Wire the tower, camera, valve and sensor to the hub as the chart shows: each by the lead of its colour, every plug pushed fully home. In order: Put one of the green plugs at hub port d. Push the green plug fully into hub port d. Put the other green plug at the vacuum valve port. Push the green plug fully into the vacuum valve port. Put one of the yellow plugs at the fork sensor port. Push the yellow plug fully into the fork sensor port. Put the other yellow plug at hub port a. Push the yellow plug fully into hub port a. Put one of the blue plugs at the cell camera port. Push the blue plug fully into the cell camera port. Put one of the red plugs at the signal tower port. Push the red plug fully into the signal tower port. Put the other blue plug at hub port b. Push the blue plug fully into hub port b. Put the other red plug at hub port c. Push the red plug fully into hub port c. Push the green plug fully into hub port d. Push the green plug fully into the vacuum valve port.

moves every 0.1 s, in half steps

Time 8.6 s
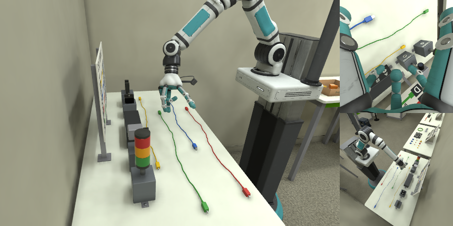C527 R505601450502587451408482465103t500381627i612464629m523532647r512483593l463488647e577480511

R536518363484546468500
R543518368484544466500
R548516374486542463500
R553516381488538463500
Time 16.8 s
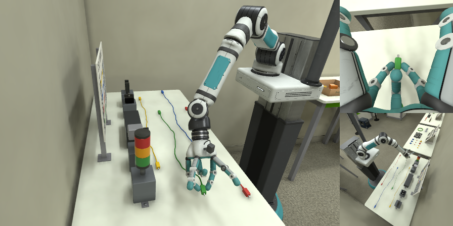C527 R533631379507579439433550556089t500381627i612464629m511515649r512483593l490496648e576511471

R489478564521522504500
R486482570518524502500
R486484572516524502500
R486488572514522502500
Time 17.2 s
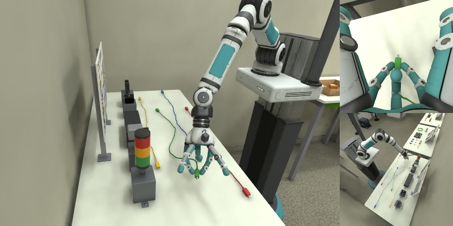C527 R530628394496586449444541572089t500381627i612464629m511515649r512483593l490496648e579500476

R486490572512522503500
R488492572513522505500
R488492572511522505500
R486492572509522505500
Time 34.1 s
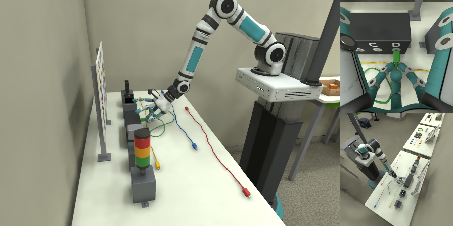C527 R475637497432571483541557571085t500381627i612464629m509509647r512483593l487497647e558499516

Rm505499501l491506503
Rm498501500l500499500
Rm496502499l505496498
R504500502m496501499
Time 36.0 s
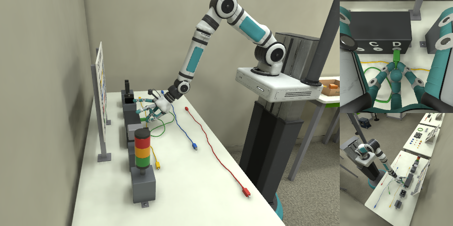C527 R476637497432571483541557571082t500381627i612464629m504506646r512483593l491497646e558499516

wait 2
R500498502
R500498504
R498498504
R496498502
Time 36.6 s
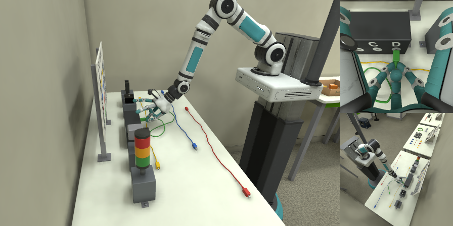C527 R475638497432571483541557571082t500381627i612464629m504506645r512483593l491497646e558499516

R496498500
R494498501
R494498499
R492498499
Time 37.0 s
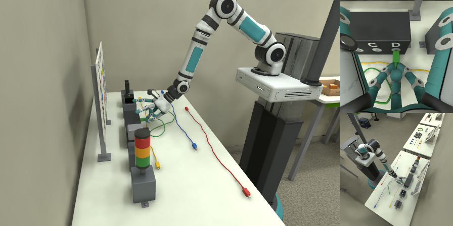C527 R475638497432571483542557571082t500381627i612464629m503507645r512483593l491499646e558500516

R490498499500500502500
R490498499
hold
Rm499489495l511497496
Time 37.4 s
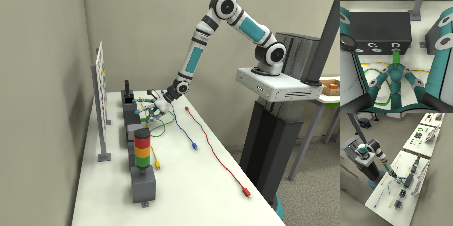C527 R474638497432571483542557571083t500381627i612464629m502509645r512483593l490501645e558500516

Rm500486494l512494496
Rm500485493
R490494499m500485492l513495494
Rl514497492
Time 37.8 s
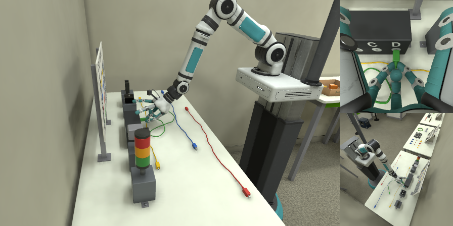C527 R475638497432572483542556571081t500381627i612464629m505505645r512483593l493497645e557500516

Rm497487492
R486492498
hold
R484490498
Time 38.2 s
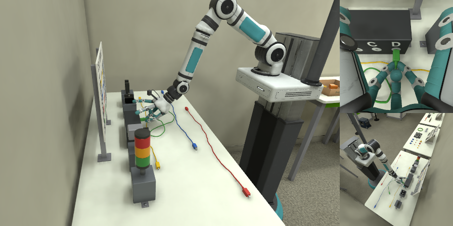C527 R475638497432572483542556571081t500381627i612464629m505504644r512483593l494496645e557500516

R482490498
R479490496
R479490496
R477490497
hold
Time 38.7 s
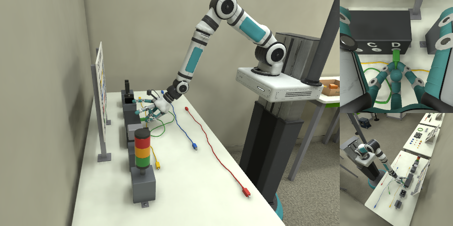C527 R475638497433572483542556571081t500381627i612464629m505505645r512483593l493497645e557500516

Rm495497497l506503497
Rm493494495l509505495
Rm492493494
Rm495490494l512501493
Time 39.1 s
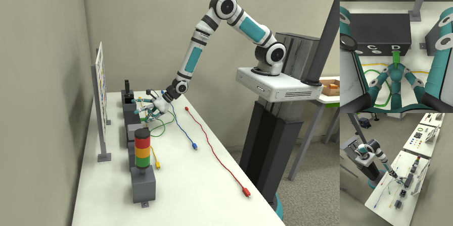C527 R473638497432572483542556571083t500381627i612464629m502509645r512483593l491501646e557500516

Rm497487493l514497493
Rm500485492l515495492
R492494499
R496492500
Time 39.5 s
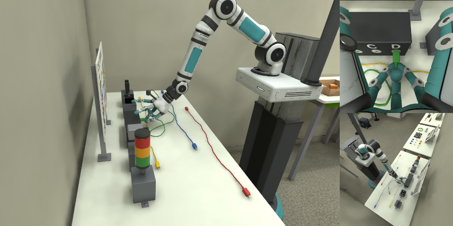C527 R474638497432572483542556571082t500381627i612464629m504506645r512483593l492499645e557501516

R498490500
R500490502
R502490502
R504492502
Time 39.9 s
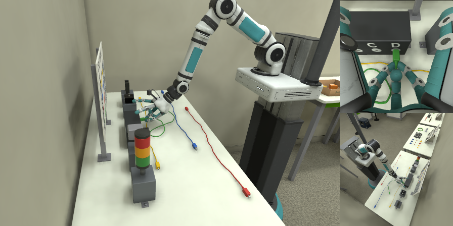C527 R475638497432571483542557571082t500381627i612464629m506504644r512483593l494496645e558500516

R506492501
R506492501m493498498l504504498
Rm488498496l506508496
Rl508510494
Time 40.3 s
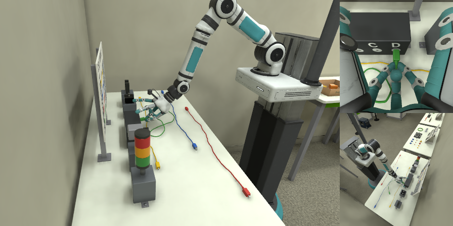C527 R475637497431571483541557571082t500381627i612464629m503506645r512483593l494499645e558499516

Rm487496494l510510492
R504498504m491493493l509506493
Rm505504501l495497501
Rm506503501l495496501
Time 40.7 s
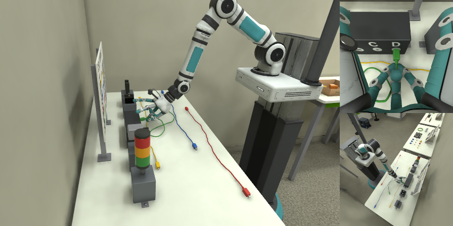C527 R475637497431571483541557571083t500381627i612464629m502509645r512483593l492500645e558499516

Rm507502501l495496501
Rm506503501l495496501
Rm505504500l495497500
Rm504505500l495498500
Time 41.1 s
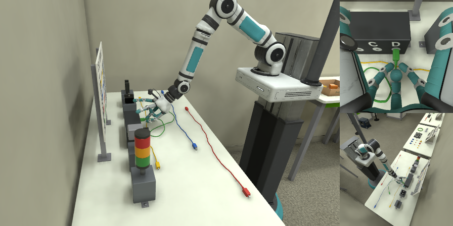C527 R475637497431571483541557571087t500381627i612464629m509512646r512483593l486496646e558499516

Rm503505500l494498500
Rm503505500l494498500
Rm504505500l494498500
Rm505506501l493498501
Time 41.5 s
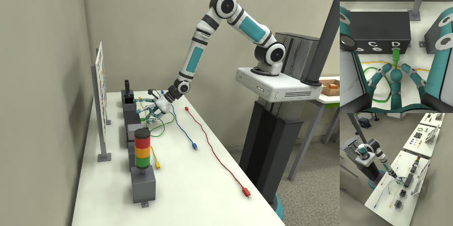C527 R475637497431571483541557571092t500381627i612464629m513518646r512483593l480493646e558499516

Rl494498501
Rm502503501
hold
R502490502
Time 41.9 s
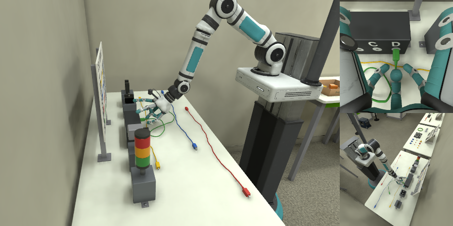C527 R475637497431571483541557571095t500381627i612464629m515521647r512483593l475492647e558499516

R502470504498502502500
R505452507498504504500
R510440513497508506500
R513444523497514506500
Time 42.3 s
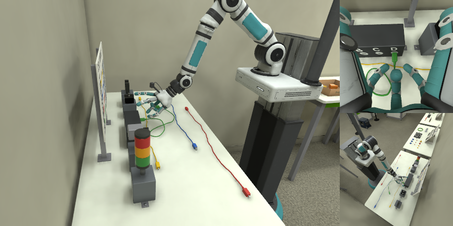C527 R477627499428568485542560568095t500381627i612464629m515521647r512483593l475492647e563493517

R517464544496522504500
R517486562496528502500
R516496573498530500500
R515498575500528500500
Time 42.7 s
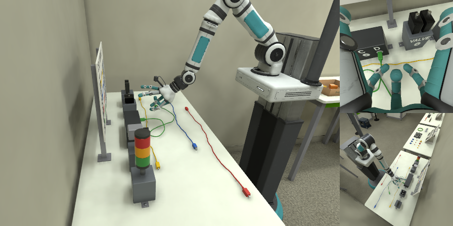C527 R480624513426567498554562557095t500381627i612464629m515521647r512483593l475492647e566489520

R513498575500526500500
R513498577500526500500
R513498577500528500500
R515500577500528500500
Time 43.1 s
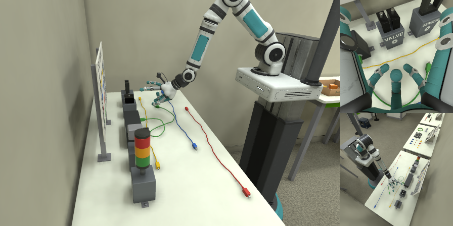C527 R482624529427567512564562545095t500381627i612464629m515521647r512483593l475492647e566488524

R517504575500528500500
R518512572502528500500
R520524568502526498500
R521532562502522496500
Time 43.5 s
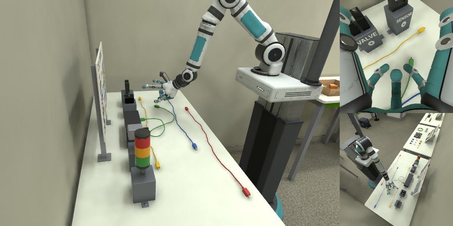C527 R486628545431568526573561532095t500381627i612464629m515521647r512483593l475492647e565489528

R518538554501518494500
R516540549501516494500
R515538543502512496500
R514528531502506496500
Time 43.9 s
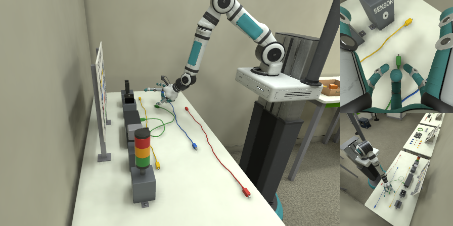C527 R489637555437570533578558525095t500381627i612464629m515521647r512483593l475492647e560495532

R508512515500504498500
hold
R502498500500500500500
hold
R500502502
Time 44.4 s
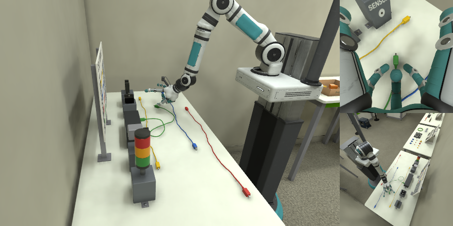C527 R490638556438571534578557524095t500381627i612464629m515521647r512483593l475492647e559496533

R496510504
R491518505
R487526506
R487528506
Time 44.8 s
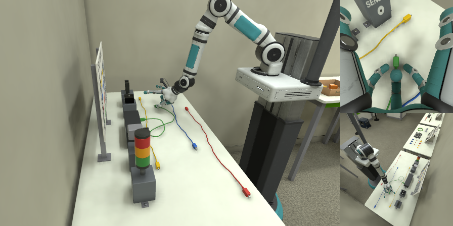C527 R488642557438571534578557524095t500381627i612464629m515521647r512483593l475492647e557500534

R491524507
R493516505
R498508502
hold
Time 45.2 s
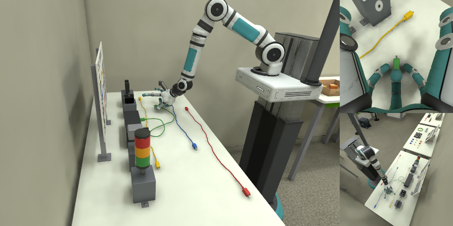C527 R486645557438571534578557524094t500381627i612464629m516520647r512483593l476491646e554503534

Rm499502500l498501501
Rm499503500
Rm495496501l505503501
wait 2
Rm499501501l500501501
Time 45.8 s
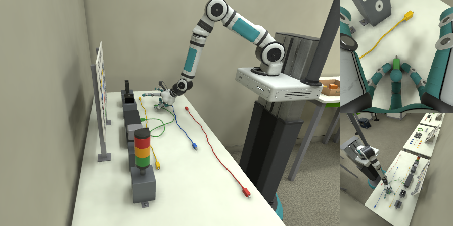C527 R486646557438571534578557524091t500381627i612464629m513516647r512483593l480493647e554504534

Rm502504501l498500501
Rm503505502l497499502
Rl496499503
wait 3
R502498502
R502496502
R502496500m499501501l498501501
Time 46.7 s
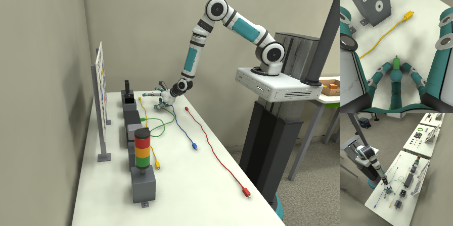C527 R486645557438571534578557524093t500381627i612464629m515519649r512483593l479492649e554503534

Rm497499500l501502500
Rm496497500l503503500
hold
Rm495494498l494499500
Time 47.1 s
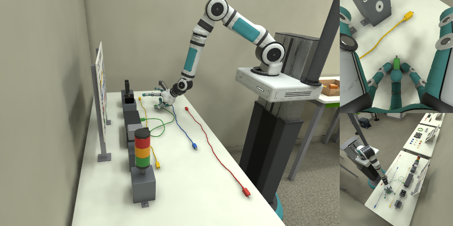C527 R486645557438571534578557524091t500381627i612464629m512517649r512483593l481493650e554503534

Rm492490494l494498500
Rm493490494l508503497
Rm493490493l513505494
Rm493490493
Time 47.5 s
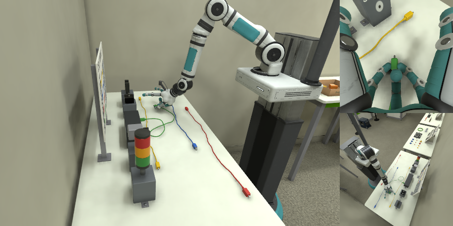C527 R486645557438571534578557524084t500381627i612464629m506508644r512483593l482494648e554503534

Rm492491493
Rl508504496
Rm492494494l508504495
Rl509505495
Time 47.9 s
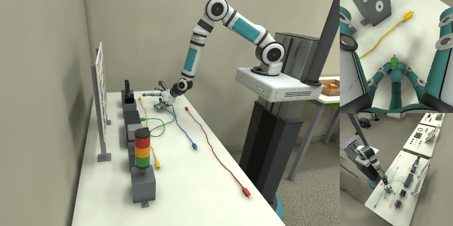C527 R486645557438571534578557524083t500381627i612464629m506505643r512483593l482493648e554503534

hold
Rm493495495
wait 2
Rl510505496
Rl511505494
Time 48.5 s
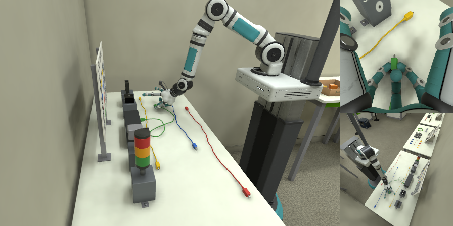C527 R486645557438571534578557524083t500381627i612464629m506505643r512483593l482493648e554503534

hold
hold
hold
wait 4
R502480500500498502500
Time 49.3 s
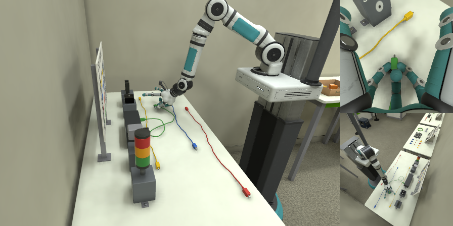C527 R486645557438571534578557524083t500381627i612464629m506506643r512483593l483492648e554503534

R500464500498492504500
R498458498496484502500
R495464493494476501500
R494474483496472500500
